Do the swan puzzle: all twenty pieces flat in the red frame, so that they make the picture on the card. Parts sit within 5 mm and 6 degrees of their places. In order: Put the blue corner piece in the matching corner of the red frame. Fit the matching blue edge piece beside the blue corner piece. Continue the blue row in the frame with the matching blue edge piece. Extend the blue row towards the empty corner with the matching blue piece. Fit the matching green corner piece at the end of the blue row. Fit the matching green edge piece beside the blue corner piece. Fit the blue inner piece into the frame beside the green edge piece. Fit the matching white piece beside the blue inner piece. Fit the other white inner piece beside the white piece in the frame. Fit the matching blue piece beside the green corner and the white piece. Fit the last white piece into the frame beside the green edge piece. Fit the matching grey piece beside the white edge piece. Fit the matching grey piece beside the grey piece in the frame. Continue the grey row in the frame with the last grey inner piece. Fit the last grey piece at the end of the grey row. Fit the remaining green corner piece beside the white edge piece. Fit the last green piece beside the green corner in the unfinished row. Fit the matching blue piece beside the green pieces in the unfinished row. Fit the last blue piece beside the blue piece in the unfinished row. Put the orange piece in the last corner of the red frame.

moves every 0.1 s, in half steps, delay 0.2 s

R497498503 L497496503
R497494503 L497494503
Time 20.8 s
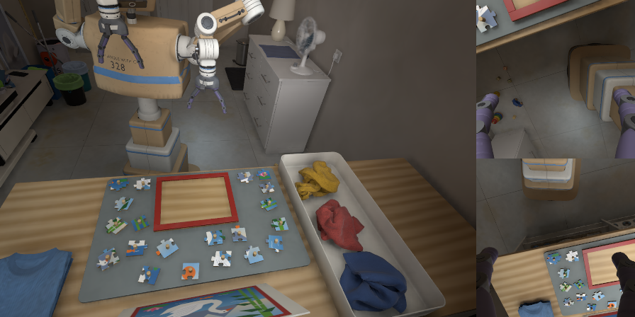C542 R404596473500600498600500492126t500426646i500574647e354536519 L484636468500600499400500508126t500575646i500426647e517549511

R497486503e503490497 L499486501e496484502
R497474503e504478498 L499474501e493468502
R497462503e504466498 L497462503e493456502
R497454503e504460498 L497452503e493452505
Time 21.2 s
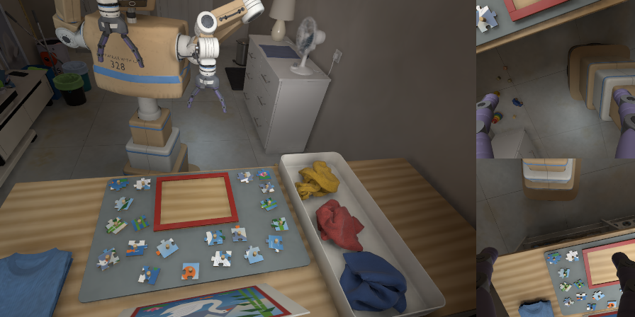C542 R404595473500600498600500492126t500426646i500574647e354535519 L484634468500600499400500508126t500575646i500426647e516548511

R499444504e504458498 L497442503e493446507
R497448503e503460497 L497446503e495450506
R497452503e503460497 L497450503e495452503
R497456503e503462497 L499456501e497456500
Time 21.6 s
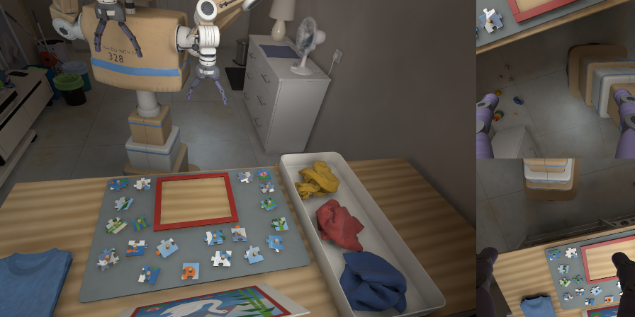C542 R404583473500600498600500492126t500426646i500574647e355524519 L484623468500600499400500508126t500575646i500426647e514535513

R497456503e503462497 L499456501e497456500
R497458503e503460497 L497456503e497456500
R497458503e503460497 L497456503e497456500
R497454503e503460497 L497454503e497456500
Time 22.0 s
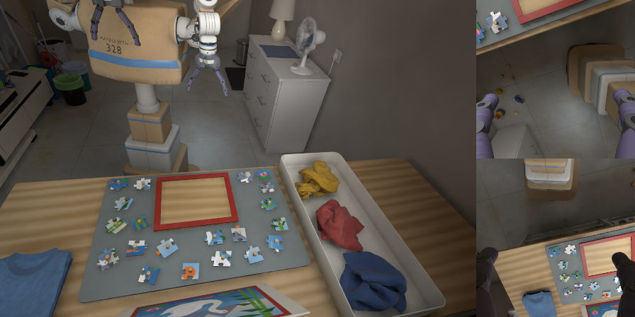C542 R404574473500600498600500492126t500426646i500574647e355516519 L484614468500600499400500508126t500575646i500426647e513525513

R497452503e503460497 L497452503e497454500
R497454503e503460497 L497454503e497454500
R497458503e503460497 L497456503e499456499
R497456503e503460497 L499454501e499456499
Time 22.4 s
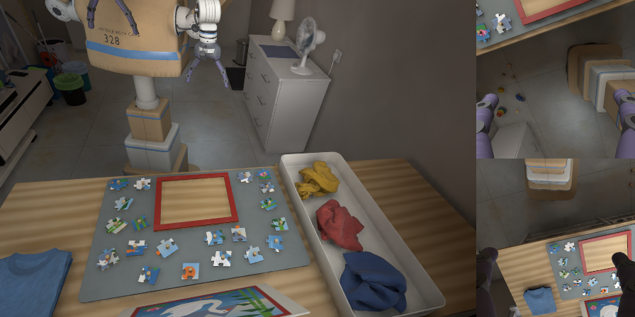C542 R404565473500600498600500492126t500426646i500574647e355507519 L484605468500600499400500508126t500575646i500426647e513515514

R497458503e503460497 L499456501e499456499
R497456503e503460497 L497456503e497456500
R497458503e503462497 L497458503e499458499
R497456503e503460497 L497456503e499456499
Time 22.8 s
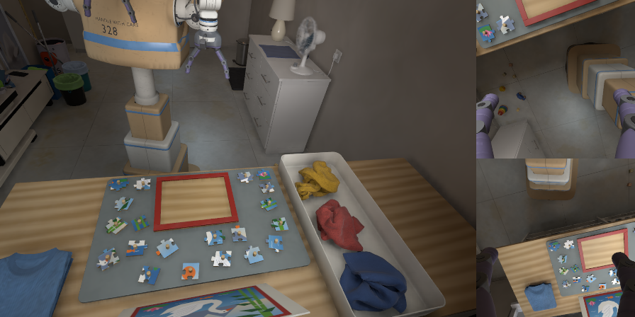C542 R404557473500600498600500492126t500426646i500574647e355498519 L484596468500600499400500508126t500575646i500426647e512506514

R497464503e503458497 L497462503e500458494
R497474503e503466497 L497474503e500466494
L497486503
R497494503
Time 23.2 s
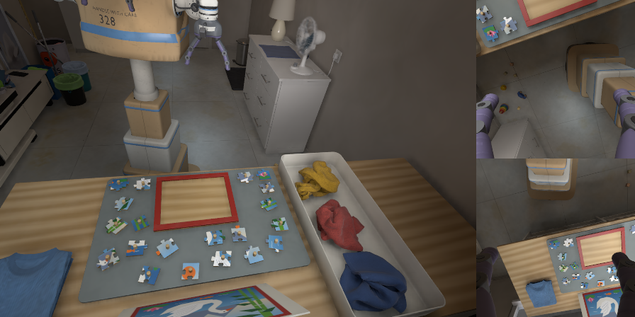C542 R404549473500600498600500492126t500426646i500574647e355489519 L484589468500600499400500508126t500575646i500426647e512497514

hold
hold
hold
hold
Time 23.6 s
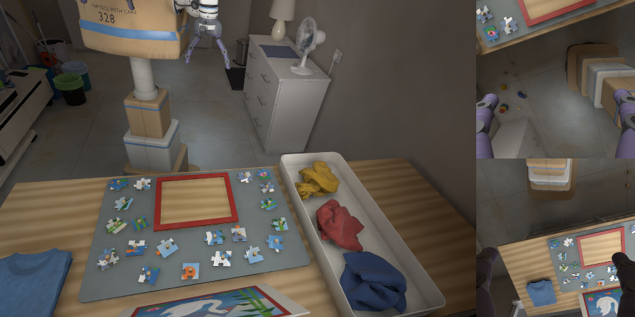C542 R404549473500600498600500492126t500426646i500574647e355489519 L484589468500600499400500508126t500575646i500426647e512497514

B500501497
B499504491
B499509484
B499513475
B498517467
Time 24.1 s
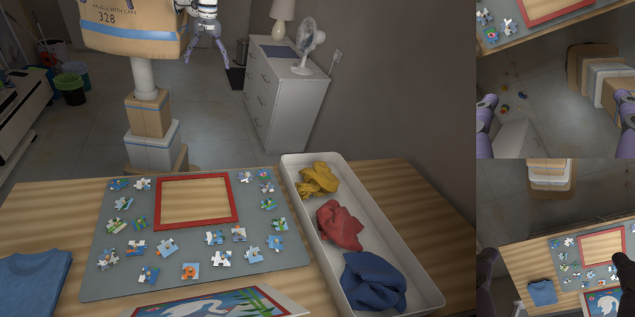C542 R404549473500600498599500490126t500426646i500574647e356489520 L483589466500600499401500511126t500575646i500426647e513497511

B498521459
B498524452
B498527446
B498532439
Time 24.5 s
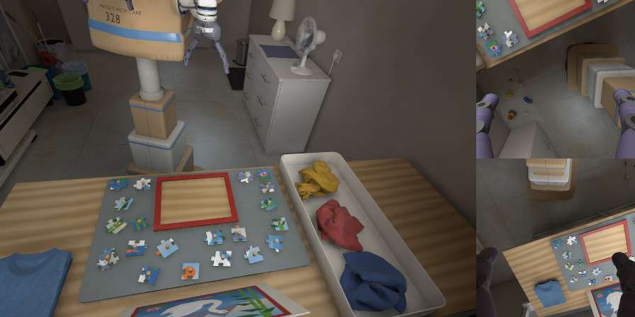C542 R405549472499600498598500478126t500426646i500574647e362489525 L483589457500600499402500522126t500575646i500426647e517497498

B497535433
B497537428
B498539423
B498541420
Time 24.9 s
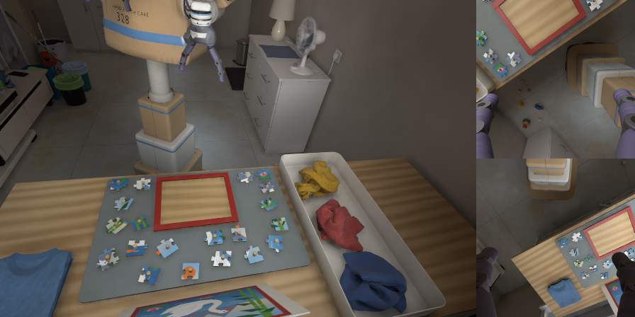C542 R405549472499600498592500460126t500426646i500574647e374489531 L479589441500600499408500540126t500575646i500426647e520497475

B498543417
B498543415
B498544414
B497545412
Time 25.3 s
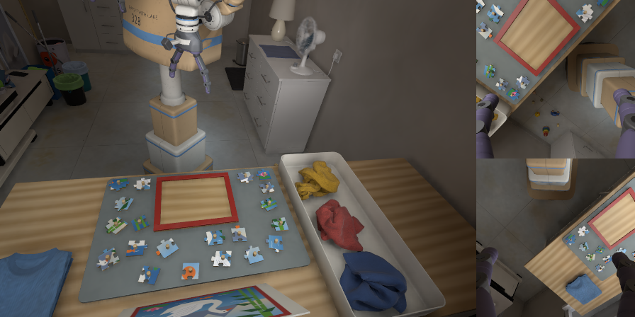C542 R405549470499600499580500440126t500426646i500574647e389489536 L470589423500600500421500561126t500575646i500426647e518497446

B497544413
L502496504 B498544414
B498543417
R500498503 B498540421
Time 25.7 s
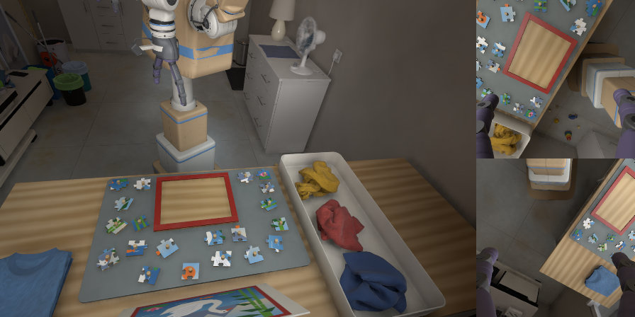C542 R405549469498600499562500421126t500426646i500574647e406489537 L456588408500600500439500579126t500575646i500426647e508497418

B498538425
B497537427
B497534434
B498531440
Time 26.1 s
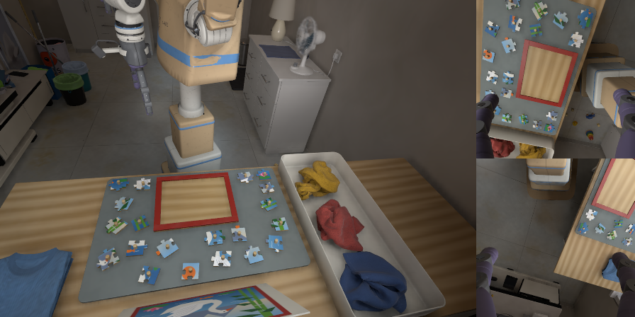C542 R405549468498600499545500411126t500426646i500574647e417489535 L442588398500600500455500589126t500575646i500426647e497497400

B498529445
B498525452
B498520459
B498517467
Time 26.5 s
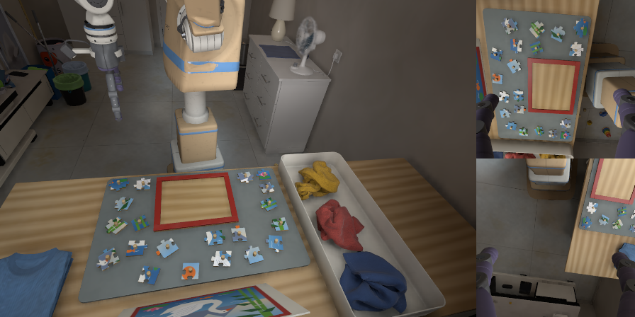C542 R405549467498600500527500404126t500426646i500574647e431489530 L428589391499600500473500596126t500575646i500426647e480497381

B499513475
B499509482
B499504491
hold
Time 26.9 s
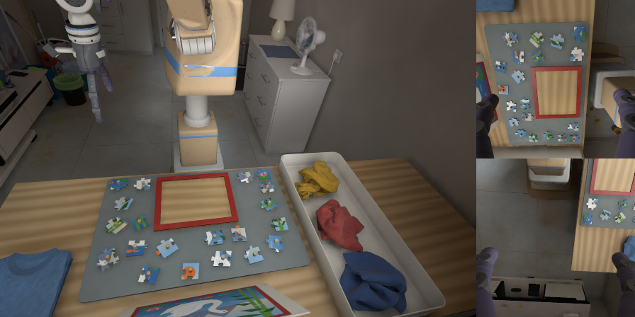C542 R405549467498600500520500402126t500426646i500574647e435489528 L422588389499600500480500598126t500575646i500426647e474497376

hold
hold
hold
hold
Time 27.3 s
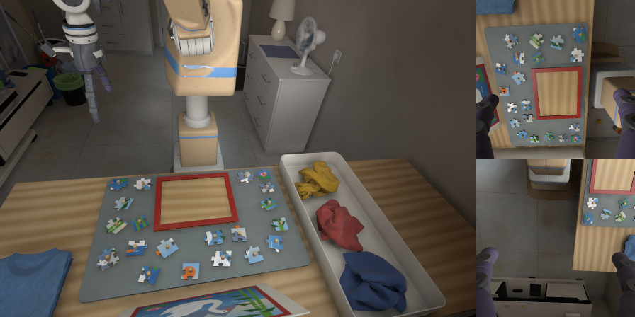C542 R405549467498600500519500402126t500426646i500574647e436489527 L422588389499600500481500598126t500575646i500426647e473497374

hold
L503496497500496503500
L502498489502490504500
L502500477502482507500e519510488
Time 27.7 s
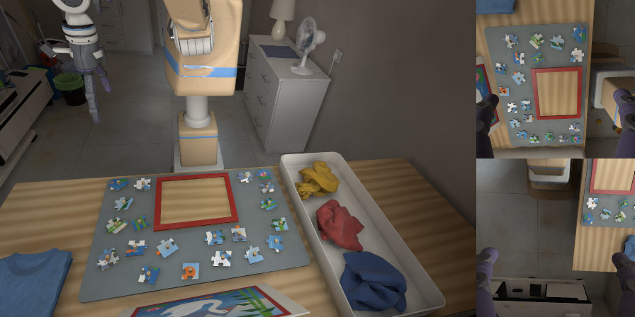C542 R405549467498600500519500402126t500426646i500574647e436489527 L422588389499600500480500598126t500575646i500426647e474497374

L501500466502474510500
L503502457503468511500e536518481
L507508450505464512500
L510514444506458514500e545532473
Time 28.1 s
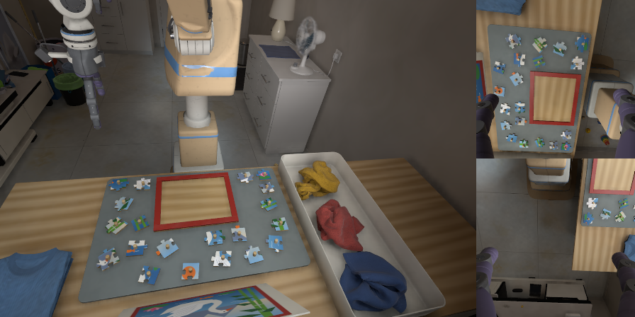C542 R405549467498600500519500402126t500426646i500574647e436489527 L422589381492600502463495593126t500575646i500426647e480500370

L514524443508454515500
L517534442509452514500e548548470
L521546446512452511500
L523556456515452508500
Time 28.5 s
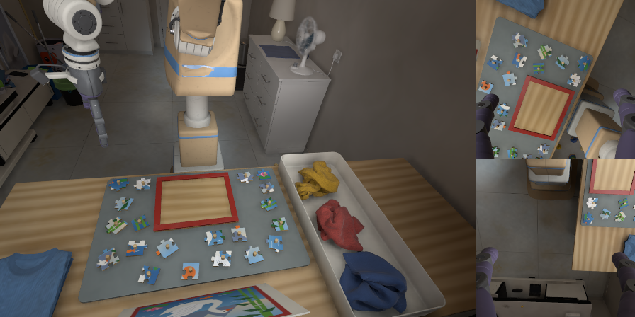C542 R405549467498600500519500402126t500426646i500574647e436489527 L424595369481598505437484576126t500575646i500426647e491509364

L522568466516452506500e534574468
L521580476517454502500e524582468
L519588490517458499500e512584468
L516592506515464495500e501584472
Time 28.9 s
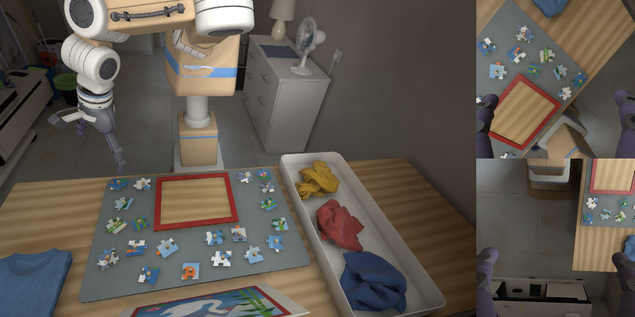C542 R405549467498600500519500402126t500426646i500574647e436489527 L428610361475596510416473547126t500575646i500426647e498524357

L511596518514470491500e489584474
L509596526511474488500e479580479
L507590531508480488500e469570483
L506586535505484486500
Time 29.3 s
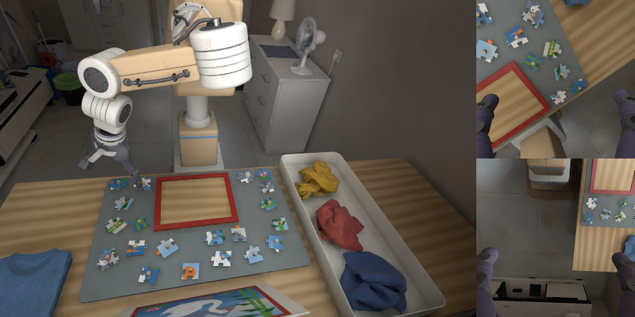C542 R405549467498600500519500402126t500426646i500574647e436489527 L431630363477596515406474523126t500575646i500426647e496541352

Re497500495 L506576535501490484500e454554488
L509568529496494483500
L504552522494498486500
L509548516491500486500
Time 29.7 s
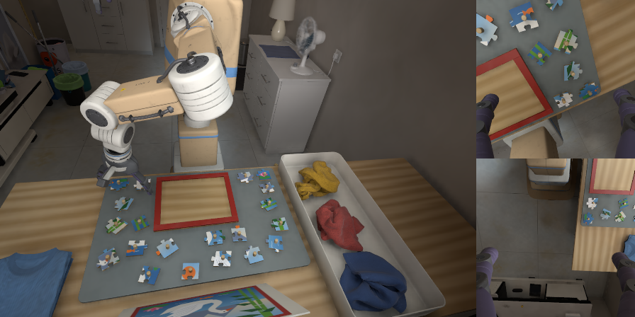C542 R405549467498600500519500402126t500426646i500574647e436489527 L431647369486598515402484515126t500575646i500426647e487553349

Re497504495 L507538507487500488500e453518498
L506528500485500489500
L503520494485502492500
L508516494488502492500e467502500
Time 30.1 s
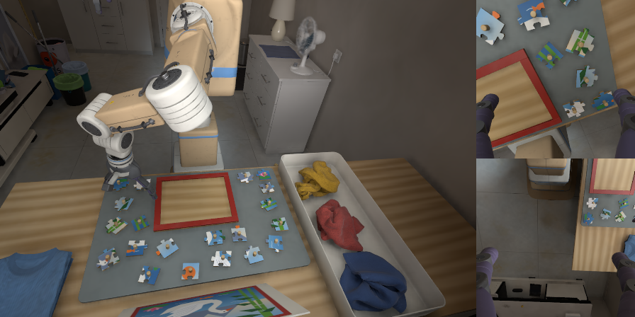C542 R405549467498600500519500402126t500426646i500574647e436489527 L433656370495600507401494515126t500575646i500426647e478557349

L507510493490502493500
L503504494491502498500
L504502498
L503498500499500499500
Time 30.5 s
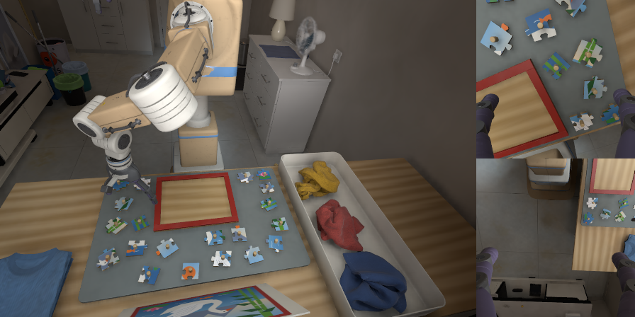C542 R405549467498600500519500402126t500426646i500574647e436488527 L433659368499600500401499517126t500575646i500426647e473558349

L501496501499500499500
hold
hold
hold
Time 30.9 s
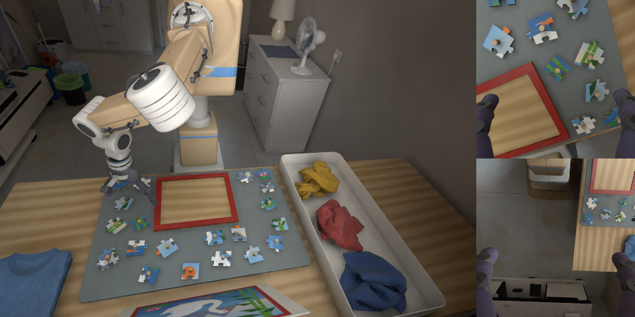C542 R405549467498600500519500402126t500426646i500574647e436488527 L434659368500600499402500517126t500575646i500426647e472558349

hold
L504494504
hold
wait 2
L502504504t500491500i500510500
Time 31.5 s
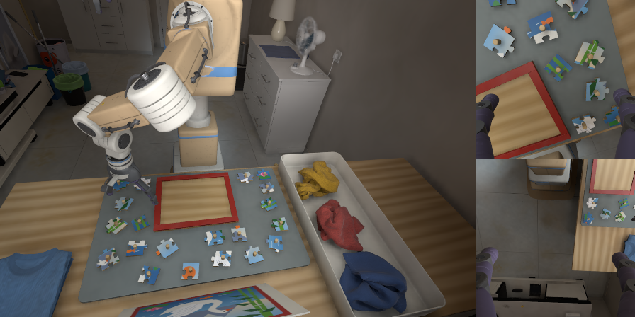C542 R405549467498600500519500402126t500426646i500574647e436488527 L434659368500600499402500517126t500575646i500426647e473558349

L500512506t500488500i500512500
L500528506t500489500i500511500e480506501
L499542507t500492500i500511500
L497552506t500494500i500511500
